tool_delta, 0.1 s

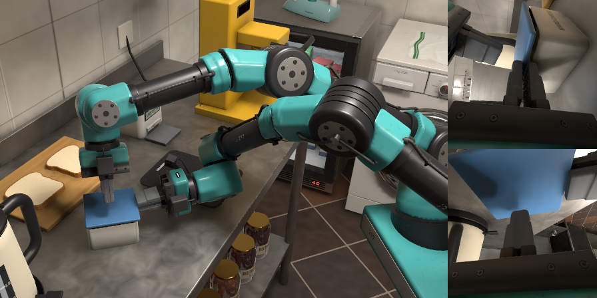R -219 678 839, 9 94 -33, 96 1 27, 0. L -157 722 874, -94 7 -34, 7 100 3, 6. Camera 794, 2 55 83, 100 -3 0

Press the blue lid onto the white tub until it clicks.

R504500512 L500505502500500500495
